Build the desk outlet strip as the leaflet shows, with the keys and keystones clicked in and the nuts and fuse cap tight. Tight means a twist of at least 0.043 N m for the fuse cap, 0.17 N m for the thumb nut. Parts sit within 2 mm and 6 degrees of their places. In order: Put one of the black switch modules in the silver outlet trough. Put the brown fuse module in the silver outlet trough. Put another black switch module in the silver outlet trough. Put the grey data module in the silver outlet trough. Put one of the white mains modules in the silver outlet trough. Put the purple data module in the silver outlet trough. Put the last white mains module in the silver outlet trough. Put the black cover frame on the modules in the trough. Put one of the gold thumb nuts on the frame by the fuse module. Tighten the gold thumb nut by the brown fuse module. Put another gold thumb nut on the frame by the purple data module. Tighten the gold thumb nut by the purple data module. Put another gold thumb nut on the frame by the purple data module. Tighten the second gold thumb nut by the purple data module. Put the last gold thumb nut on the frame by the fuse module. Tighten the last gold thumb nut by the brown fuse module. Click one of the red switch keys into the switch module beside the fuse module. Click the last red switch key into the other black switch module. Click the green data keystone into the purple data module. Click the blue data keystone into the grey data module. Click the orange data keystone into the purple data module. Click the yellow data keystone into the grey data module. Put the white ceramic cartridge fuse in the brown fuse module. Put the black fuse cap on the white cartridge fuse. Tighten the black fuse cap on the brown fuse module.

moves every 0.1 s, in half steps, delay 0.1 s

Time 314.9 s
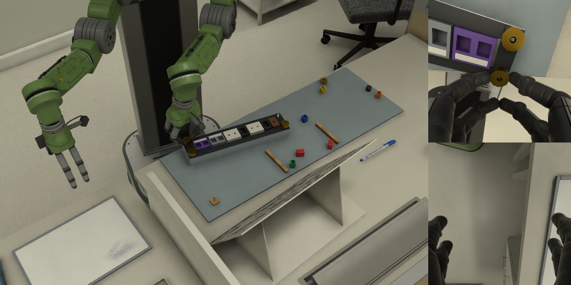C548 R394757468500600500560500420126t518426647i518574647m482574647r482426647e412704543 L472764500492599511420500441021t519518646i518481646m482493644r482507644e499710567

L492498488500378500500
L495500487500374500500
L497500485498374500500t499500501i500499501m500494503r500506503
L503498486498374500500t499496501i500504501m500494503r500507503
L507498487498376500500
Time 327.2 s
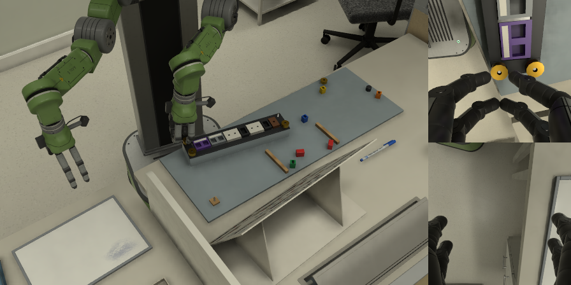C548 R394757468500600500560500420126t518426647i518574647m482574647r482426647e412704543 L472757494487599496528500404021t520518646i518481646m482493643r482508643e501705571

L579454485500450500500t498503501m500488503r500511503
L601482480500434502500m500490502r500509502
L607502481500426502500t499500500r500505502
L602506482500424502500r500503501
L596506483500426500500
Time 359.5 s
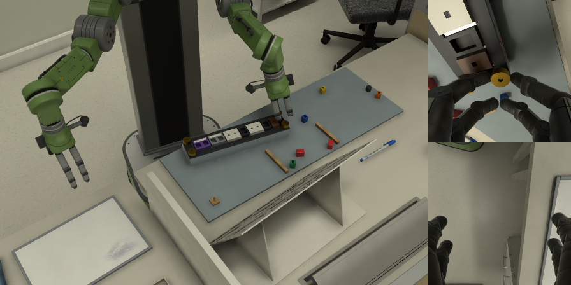C548 R394757468500600500560500420126t518426647i518574647m482574647r482426647e412702543 L549763523526597501497500600024t519520646i518481646m482492644r482509644e511711596

L497498512500414500500t500499500m500493501r500507501
L495500513500390500500t500498500e514478458
L493498513500376500500m500496501r500504501e516482456
L491500512500374500500t500499500
L488498510500374500500e518478465
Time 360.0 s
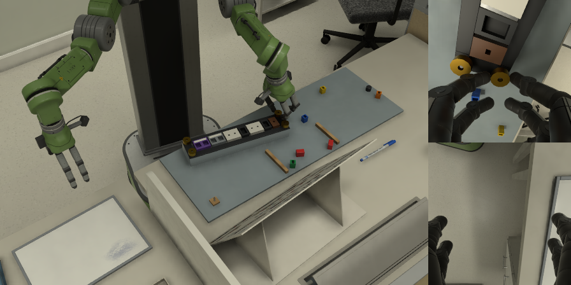C548 R394757468500600500560500420126t518426647i518574647m482574647r482426647e412702543 L547763526515597521420500561022t519519646i518481646m482485645r482515645e514704586

L486498507500378498500t500501500i500502500m500500501r500500501e518488475
Re500502500 L489498504500398498500t500497499i500504499m500502500r500498500e514490483
L493500503500432500500t500492497i500512496m500509497r500491497e510492492
L502500502500506500500t500486495i500518492m500516493r500484493
L510498500500578500500i500518492m500515493r500485493
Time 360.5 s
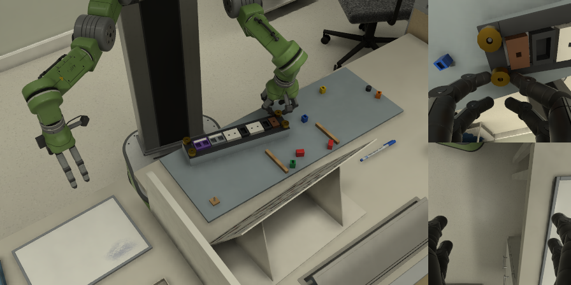C548 R394757468500600500559500420126t518426647i518574647m482574647r482426647e412702543 L544763528496596526401500484019t519518646i518483646m482487645r482514645e517702582

L513498499500618500500t500486495i500518493m500511496r500489496
L513498497500626500500m500508497
L512498492500626500500r500492497
L510498492500626500500t500490496i500514495m500506497r500494497
L507500489500628502500t500497499i500505499m500502499r500498499
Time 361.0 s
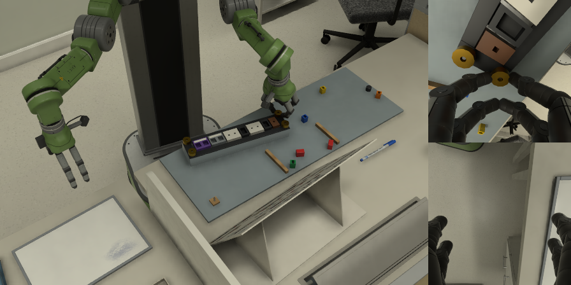C548 R394757468500600500560500420126t518426647i518574647m482574647r482426647e412702543 L548763526520596518434500575017t519517646i518484646m482494643r482506643e513714589

L504500491500612500500t500501500i500499500m500499500r500501500
L500500500500528500500t500501500m500499500r500501500e499524506
L498500510500436500500t500501500i500499500m500499500r500502500
L495500511500386500500
L493498513500374500500
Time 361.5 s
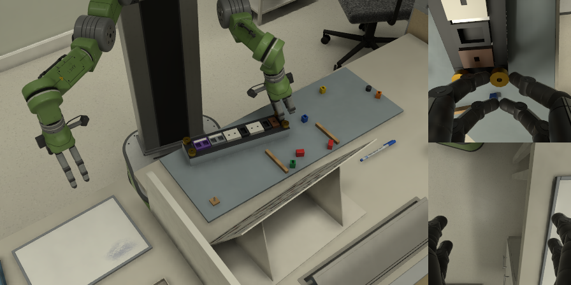C548 R394757468500600500559500420126t518426647i518574647m482574647r482426647e412703543 L549763525523597512454500589022t519519646i518481646m482492643r482508643e513716589

L489498512500374500500
L488498510500374500500t500501500i500502500m500492504r500507504
L487498505500372500500t500497499i500504499m500497502r500503502e518456475
L489498504500390500500t500492498i500512496m500505499r500495499
L498498502500472500500t500487495i500519492m500516493r500485493
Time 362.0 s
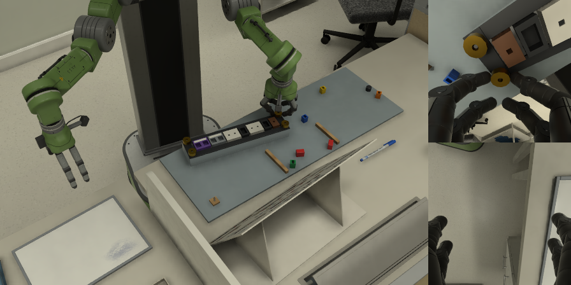C548 R394757468500600500560500420126t518426647i518574647m482574647r482426647e412702543 L545763527499596526400500498021t519519646i518482646m482488645r482512645e517703582

L507500504500564500500t500487495i500519492m500516493r500485493
L512500501498616500500t500486495i500518493r500488495
L513500497498626500500
L512500494500626500500
L510500492500626500500t500490497i500514495m500508497r500492497
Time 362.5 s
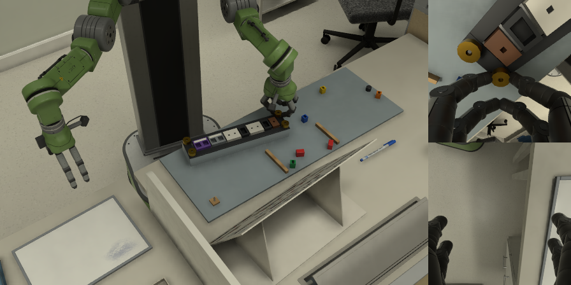C548 R394757468500600500559500420126t518426647i518574647m482574647r482426647e412702543 L547763527515597521419500559018t519517646i518484646m482495643r482506643e514712587

L508500490500626500500t500497499i500505499m500503499r500497499
L506500491500610500500t500501500i500499500m500500499r500501500
L502500500500528498500t500501500m500499500r500501500e499522506
L498500510500438498500t500502499i500499499m500499499r500502499
L495500513500386500500m500499500
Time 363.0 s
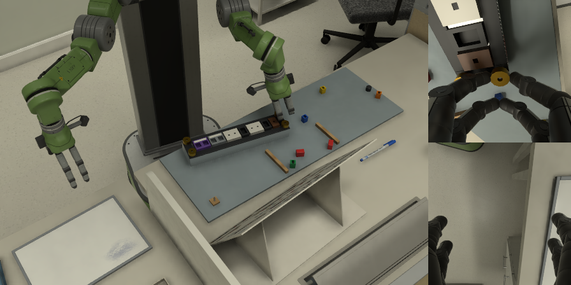C548 R394757468500600500559500420126t518426647i518574647m482574647r482426647e412703543 L549763525525597507474500596021t519519646i518481647m482493643r482508644e512718592

L493498513500374500500t500501500
L489498512500374500500t500499500
Re500502500 L488498510500374500500t500500501i500501501m500492504r500507504e518450467
L486498507500372500500t500497501i500503501m500492503
L487498503500390500500t500497501
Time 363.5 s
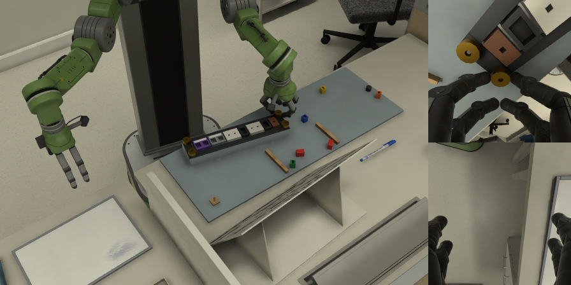C548 R394757468500600500559500420126t518426647i518574647m482574647r482426647e412703543 L546763527505596526402500520022t519520646i518482646m482489645r482512645e516705583

L498500502500472500500t499500500i500501500m500499501r500501501
Re500498498 L508500500498564500500t500495498i500508497m500508498r500492497e492528508
L513500499498616500500t500490496i500515494m500516494r500485494
L513498499500626500500t500486494i500519492m500519491r500481491
L512498494500626500500m500514493r500487494
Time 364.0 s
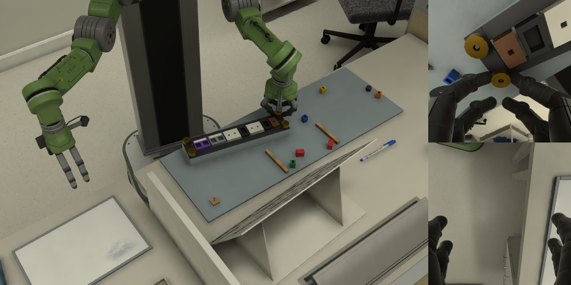C548 R394758468500600500560500420126t518426647i518574647m482574647r482426647e412703543 L547763527511597524408500540018t519518646i518484646m482494644r482507644e515710586

L510498492500626500500t500490496i500514494m500509496r500491496
L508498490500626500500t500497499i500505498m500503499r500497499
L506498491500618500500t500501500i500499500m500499500r500501500
L503498495500578500500t500502500i500498500m500498500r500502500
Lt500503500i500498500m500498500r500502500
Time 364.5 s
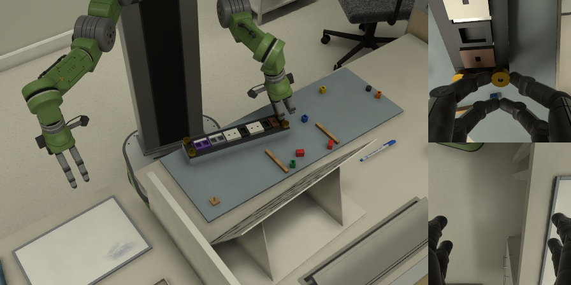C548 R394757468500600500560500420126t518426647i518574647m482574647r482426647e412703543 L549763524526597502490500600020t519518646i518482646m482493644r482507644e511720595

Lm500498500r500502500
L500500502500500500500t500501500
Lt500499500
L498498502500492500500t500498500
L497498505500452500500e505494477
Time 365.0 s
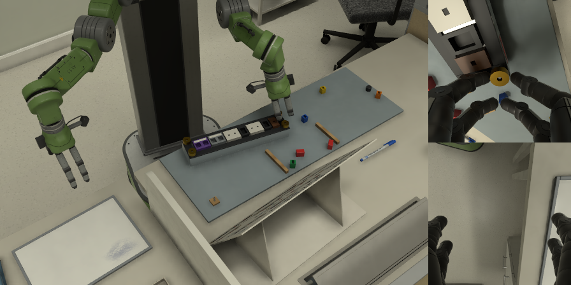C548 R394757468500600500560500420126t518426647i518574647m482574647r482426647e412703543 L549763524526597501496500600023t519520646i518481646m482491644r482509644e511720595

L495498511500408500500
L495498513502382500500m500493501r500506501
L493498513502374500500
L490498510500374500500m500494501e517452463
L488498510498374498500t499501500i500502500m500498502r500502502
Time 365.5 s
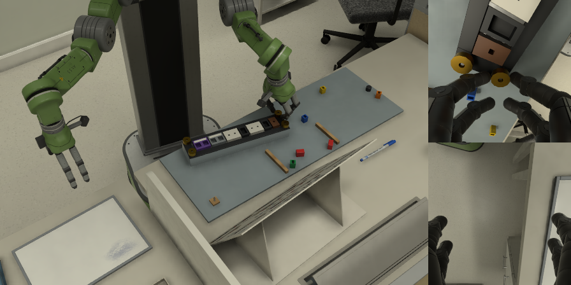C548 R394758468500600500560500420126t518426647i518574647m482574647r482426647e412702543 L547763527513596523415499552022t519519646i518481646m482485645r482515645e515710585

L488498508500374498500t499498500i500504499m500501501r500500501
L488500506500392500500t500493498i500511497m500509498r500492498
L497498503500474500500t500487496i500518493m500516493r500484493
L506500501500562500500t500488495i500518492m500516493r500484493
L511500498500614500500t500486495i500519492m500512495r500488495
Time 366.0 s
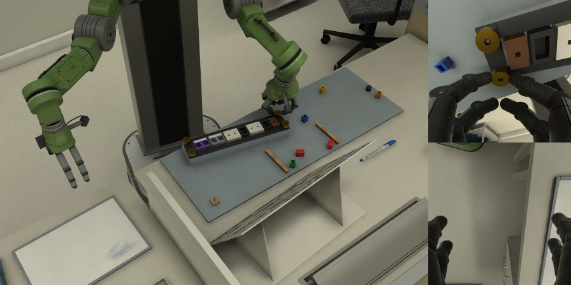C548 R394757468500600500559500420126t518426647i518574647m482574647r482426647e412702543 L545763527500596527400500500018t518517646i518484646m482494643r482507642e517703582

L513500497500624500500
L512498494500626502500
L510500492500626502500t500490496i500514495m500507497r500493497
L507500489500626500500t500497499i500505499m500502499r500498499
L504498491500608500500t500501500i500499500m500499500r500501500
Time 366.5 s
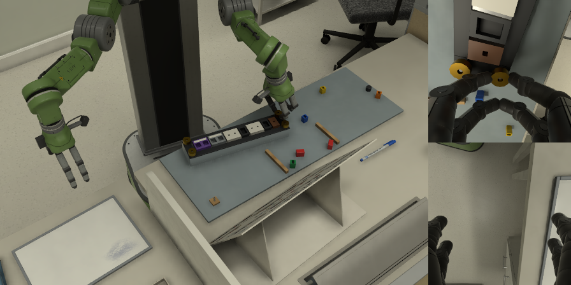C548 R394757468500600500560500420126t518426647i518574647m482574647r482426647e412702543 L548763525522597513453499588017t518517646i518484646m482494643r482506643e513714589

Re500498500 L500500500500528500500t500501500m500499500r500501500e499530506
L498500510500438500500t500502500i500499500m500498500r500502500
L495500511500388500500t500501500
L493498513500376500500
L489498512500374498500
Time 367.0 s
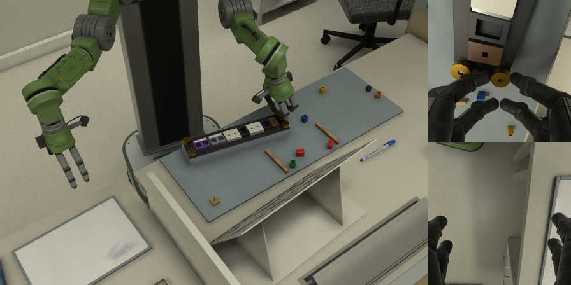C548 R394757468500600500559500420126t518426647i518574647m482574647r482426647e412702543 L548763526518597519428499570023t518520646i518481646m482492643r482509643e514713587

L488498510500374498500t500501500i500502500m500493503r500507503e517452469
Re500504500 L488498508500374500500t500496499i500507498m500499501r500501501e510474482
L489500504500392500500t500491497i500514495m500508498r500493498
L498500502500474500500t500486495i500520491m500517493r500484493e505482497
L506498501500562500500i500519492m500514494
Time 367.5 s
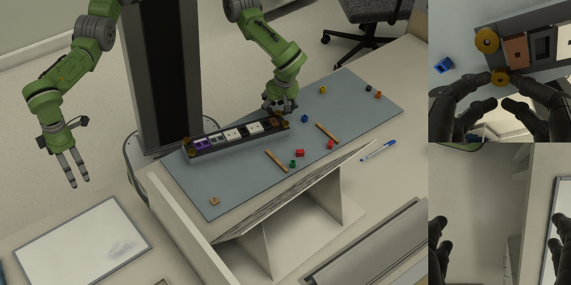C548 R394757468500600500560500420126t518426647i518574647m482574647r482426647e412702543 L545763527498596527400500492018t518518646i518484646m482494643r482507643e517705582

L511498498498614500500t500486495m500511495r500489495
L513498497500624500500
L512498494500626500500t500487495
L510498492500626500500t500490497i500514495m500508497r500492497
L507498489500626500500t500497499i500505499m500503499r500497499
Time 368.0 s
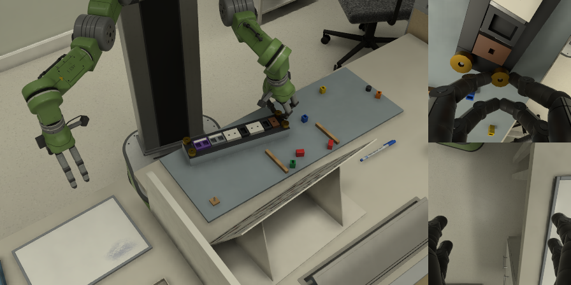C548 R394757468500600500559500420126t518426647i518574647m482574647r482426647e412702543 L548763526522596515444500583018t518517646i518484646m482495643r482506643e513715589

L504498491500608500500t500501500i500499500m500499500r500501500
L500500500500528500500i500499500e499520506
L498500510500438500500t500502499i500498499m500498499r500502499
L495500511500388500500
L493498511500376500500t500501500m500499500r500501500
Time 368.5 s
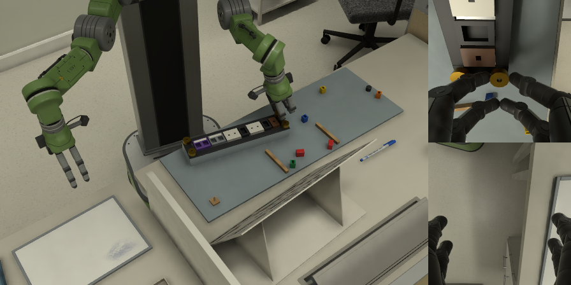C548 R394757468500600500559500420126t518426647i518574647m482574647r482426647e412702543 L548763525522596514446500584023t518520646i518481646m482493643r482508643e513717589

L489498512500374500500t500499500i500501500m500499500r500501500
L488498510500374500500t500502501i500500501m500492504r500507504
L488498508500374500500i500502501e517456477
L489498504500392500500i500503501
L498500502500472500500t500496499i500504498m500503499r500498499
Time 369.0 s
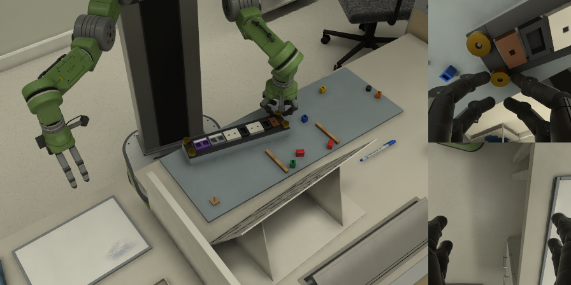C548 R394757468500600500559500420126t518426647i518574647m482574647r482426647e412702543 L545763527498596527400500492024t518522647i518481647m482485646r482515646e517704582

L506502501500562500500t500490497i500511496m500512495r500489496
L510498500498614500500t500486495i500517492m500519491r500482492
L511498498498626500500i500518493m500516493
L512498494500626500500t500488496i500518493r500488495
L510498492500626500500t500492498i500514495m500508497r500492497
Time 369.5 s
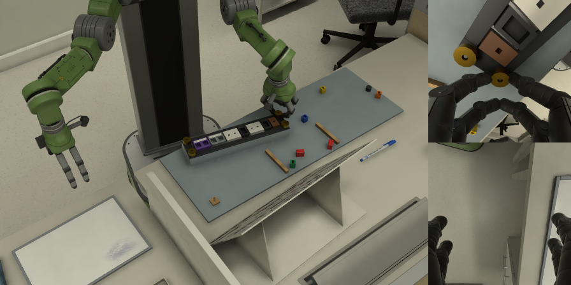C548 R394757468500600500560500420126t518426647i518574647m482574647r482426647e412702543 L548764526518597519427500568017t519517645i518484646m482495643r482506643e514713587

L507498489500626500500t500497499i500505498m500503499r500497499
L504498491500610500500t500501500i500499500m500499500r500501500
L502498500500528500500i500498500m500499500r500501500
L498500510500440500500t500499500i500502500m500496502r500503502
L495500513502390500500t500494498i500510497m500504499r500495499
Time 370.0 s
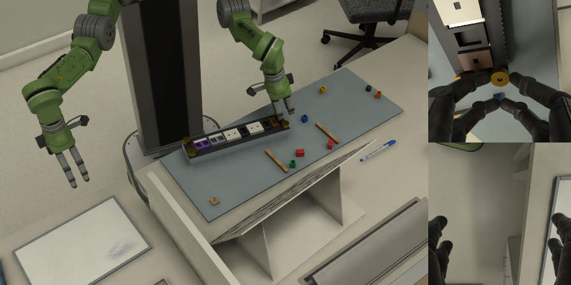C548 R394757468500600500559500420126t518426647i518574647m482574647r482426647e412702543 L549763525524597509466500594021t519519646i518481646m482493644r482508644e512717592

L493500511502394500500t500489496i500518493m500512495r500488495
L499498504500472500500t500487495i500520492m500515493r500485493
L505498497500560500500t500490497i500514495m500510496r500490496
L506498493498610500500t500497499i500504499m500502499r500497499
L504498491498614500500t500501500i500498500m500498500r500501500
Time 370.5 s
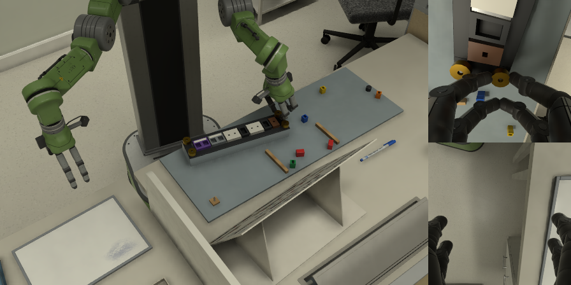C548 R394757468500600500560500420126t518426647i518574647m482574647r482426647e412702543 L549763525524597510464499593018t519518646i518483646m482495644r482507644e512716591

L503498495500574500500t500502500i500498500m500497500r500502500e493528523
L502500498500530500500t500503500i500497500m500497500r500503500
L500500500500506500500i500499500
Lt500499500i500499500
L499500504500492500500i500501500m500492501r500508501
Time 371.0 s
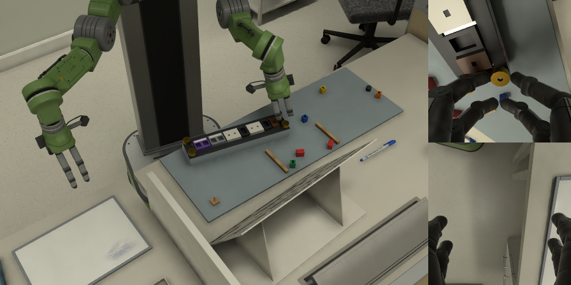C548 R394757468500600500560500420126t518426647i518574647m482574647r482426647e412702543 L549763523526597501497500600024t519520646i518480646m482491644r482510644e511720595

L498500508500454500500m500491502r500508501
L497500512500414500500t499500500i500500501r500508501
L497500512500392500500m500495501r500505501
L495500511500386500500m500498501
L492500510500386500500r500501501
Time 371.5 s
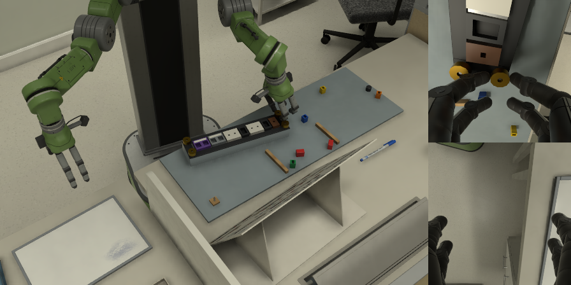C548 R394757468500600500559500420126t518426647i518574647m482574647r482426647e412702543 L548764526519597518433499574024t518520646i518480647m482482646r482519646e513713588

L490500510500386500500m500499501e515460471
L488500508500386500500
L488500506500394500500
L493498503500430500500
Lt500500501
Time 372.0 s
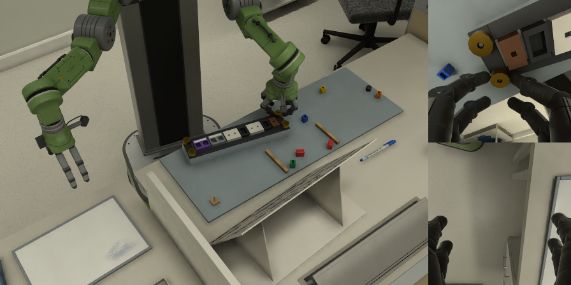C548 R394757468500600500559500420126t518426647i518574647m482574647r482426647e412702543 L545764527498596527400499494023t518519646i518480647m482481647r482519646e517703582

L500498502r500501500
hold
hold
hold
L500500502498496498500
L497500503498492498500t500496500i500504500m500503500r500497500
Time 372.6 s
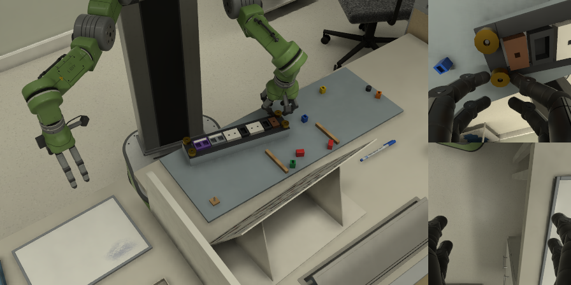C548 R394757468500600500559500420126t518426647i518574647m482574647r482426647e412702543 L545764527497596526400500492023t518520647i518480647m482481647r482520646e517703582

L497500503498492498500t500494500i500506500m500505500r500495500
Lt500494500i500506500m500505500
Lt500499499i500507499m500505500r500495500
Li500501499m500504500r500495500
Lt500492497i500511496m500509497r500491497
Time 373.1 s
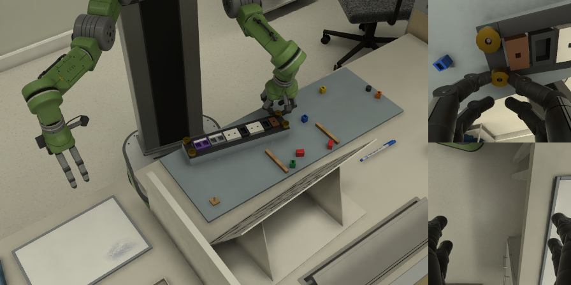C548 R394757468500600500559500420126t518426647i518574647m482574647r482426647e412702543 L544764528498597525401501488014t518516647i518485647m482487647r482514647e517703583

Lt500479491i500528485m500525486r500476487
Lt500469483i500541473m500537474r500464475
Lt501469481i500543470m500533475r500467476
Lt501470483i500541472m500530479r500470479
L502498502500502500500t500471483i500541473m500529480r500471481
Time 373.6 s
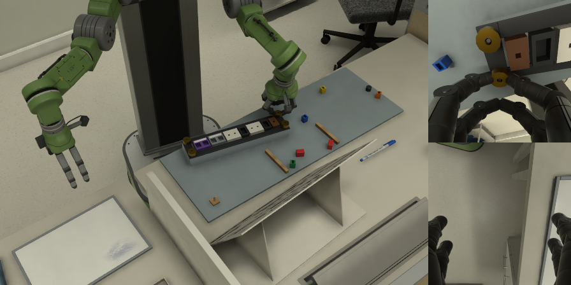C548 R394757468500600500560500420126t518426647i518574647m482574647r482426647e412702543 L544764528498597526401501488010t518513646i518487646m482496642r482505642e517703583

L502498502500510500500t500471484i500540474m500529481
L504498501500518500500t500471484m500528481r500472482
L504500501500522500500t500472484
L503500503500522500500i500540474r500473482
L503500503500522500500t500472484i500539475m500527482r500474483
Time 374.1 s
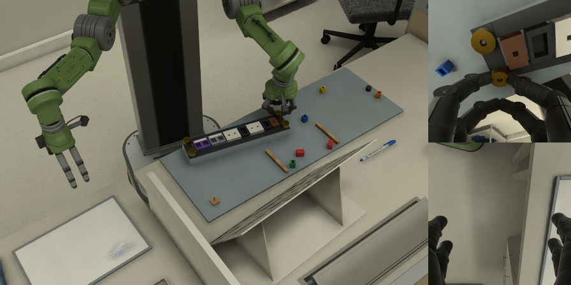C548 R394757468500600500559500420126t518426647i518574647m482574647r482426647e412702543 L545764528501597526400501503010t519513646i518487646m482496642r482504642e516704583

L504498501500524500500t500473485i500537477m500525484r500475484
L504498501500524500500t500473486r500476485
L502500502498522500500i500537478m500525484
L502500502498514500500
Lt499473486i501537478m500524485r500476485
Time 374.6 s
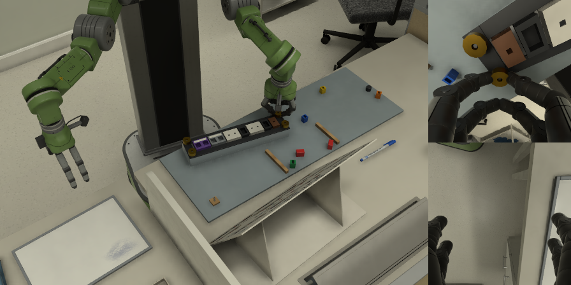C548 R394757468500600500560500420126t518426647i518574647m482574647r482426647e412702543 L546764528506597524402501521013t519514647i518485647m482496643r482505643e515706585

Lt499474487i501536479r500477486
Li501536479m500523486
Lt500475487i501535480m500522487r500478487
Lt500475487i501535481m500521487r500479488
L502500502500508500500i501535481r500480488
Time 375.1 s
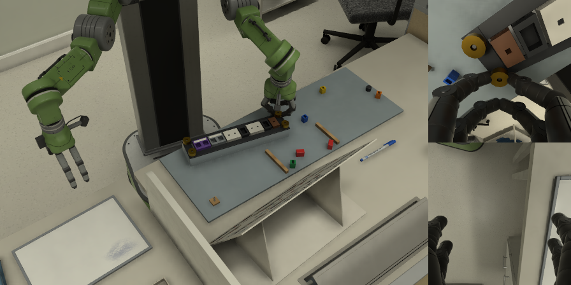C548 R394757468500600500559500420126t518426647i518574647m482574647r482426647e412702543 L546764527506597524402501521015t518515647i518484647m482495643r482505643e515706585

L502500502500518500500
L502500502500522500500e497514503
L503500503500522500500
L504500501500524500500
L502500500500524500500
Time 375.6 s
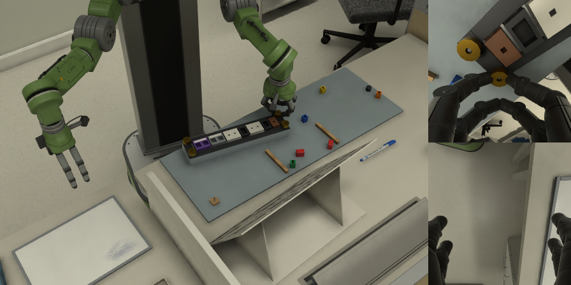C548 R394757468500600500560500420126t518426647i518574647m482574647r482426647e412702543 L546764527511597523408501539012t518513646i518485647m482496642r482505643e515708586

L502500500500522500500i501534481r500479488
L502500500500522500500t500475487i501536479m500523486r500477486
L502500500500524500500
L502500500500524500500t500474486i501538478m500524485r500476485
L504500501500522500500
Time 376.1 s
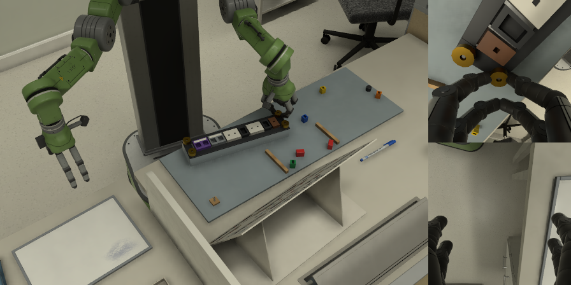C548 R394757468500600500560500420126t518426647i518574647m482574647r482426647e412702543 L547764527515597521417501555014t518514647i518484647m482496643r482506643e514710587

L502500500500520500500
L502500500500514500500t500473486i501539477r500475485
Lt500472485i501541476m500525484r500474484
Li501541476
Li501541476
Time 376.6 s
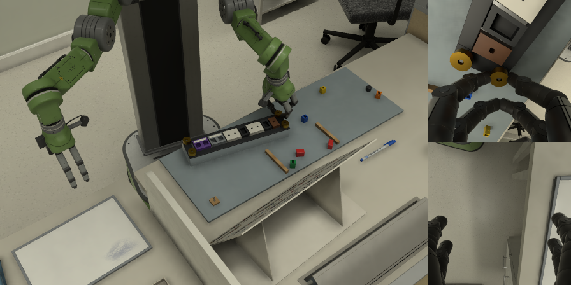C548 R394757468500600500560500420126t518426647i518574647m482574647r482426647e412702543 L547764527517597519424501565015t518514647i518483647m482496643r482506643e513711588

L500500502500502500500i501541476
L502500502500510500500i501540476
L502502500500518500500
L502502500500522500500
L502500500500522500500
L502500500500524500500t500475487i501537478m500523486r500477486
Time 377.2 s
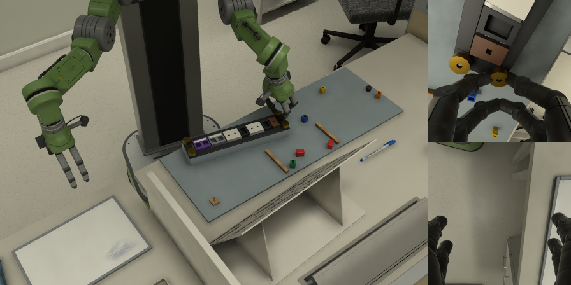C548 R394757468500600500559500420126t518426647i518574647m482574647r482426647e412702543 L548764526520597516433501575012t518513646i518485647m482496642r482505643e513713589

L502500500500524500500i501537479
L500500498500524500500t500476488i501537479m500523486r500477486
L500500498500522500500i501537479m500523486
L502500498500522500500t499476488i502537480m500522487r500478487
L500500498500524500500t499477488i502536480m500521487r500479487
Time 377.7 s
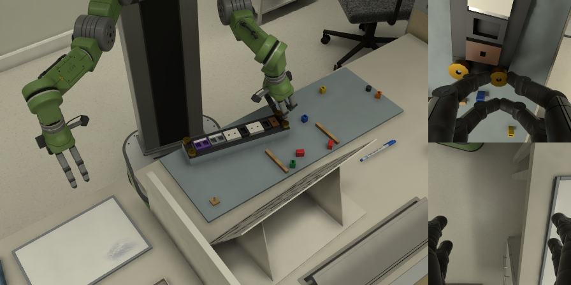C548 R394757468500600500560500420126t518426647i518574647m482574647r482426647e412702543 L548764526522597512448501585014t519514647i518484647m482496643r482506643e512715591

L500500498500524500500i502535481m500520488r500480488
L500502500500522500500t499477489i502535482m500519489r500480489
L500502500500514500500i502535482
Lt499476488i502536481m500520488r500479488
L500500502t500479489i500532482m500518489r500481489
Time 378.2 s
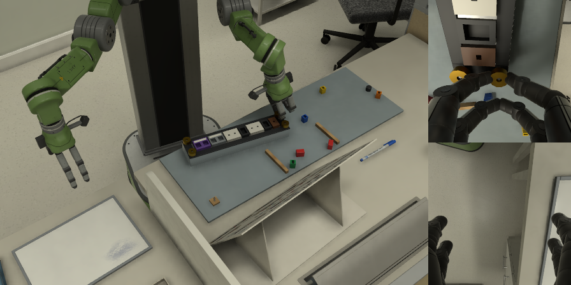C548 R394757468500600500560500420126t518426647i518574647m482574647r482426647e412702543 L548764525524597509463501593011t518513646i518485647m482497643r482505643e512716592

Lt500479490i500531484m500517490r500482490
Lt500484493i500524489m500513493r500487493
L500502500t500494498i500509497m500505498r500495498
L502502500500500498500t499500500i500501500m500501500r500499500
Lt500500499i500500499m500500499r500501500
L500502502500494498500t500503500i500497500m500496500r500504500
L499504506500458500500t500503499i500497499m500494500r500505500e506496483
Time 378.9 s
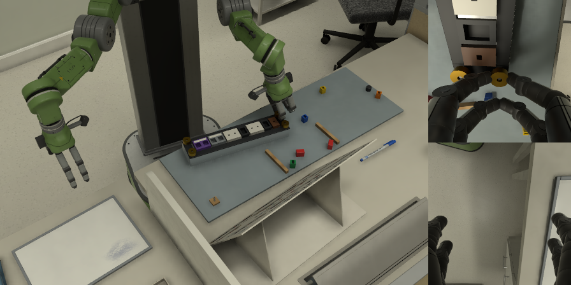C548 R394757468500600500559500420126t518426647i518574647m482574647r482426647e412702543 L549764525525597509462501593016t518515647i518483647m482495643r482507644e512716592

L496502509500420500500t500503500i500497500m500490502r500508501
L493502511500398500500t500502500m500490503r500508502
L492500510500394500500i500499500m500492502r500507502
L492500510500394502500m500495502r500505502
L490500508500400502500m500497501
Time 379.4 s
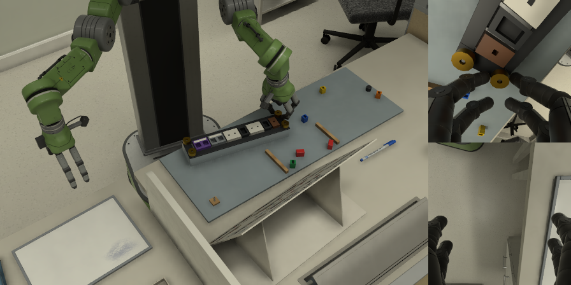C548 R394758468500600500560500420126t518426647i518574647m482574647r482426647e412702543 L547764527514597522414501551024t518520647i518480647m482484646r482516645e514710586

L493500505500434500500r500502501
hold
L500498500498496500500i500501500m500499500r500501500
hold
hold
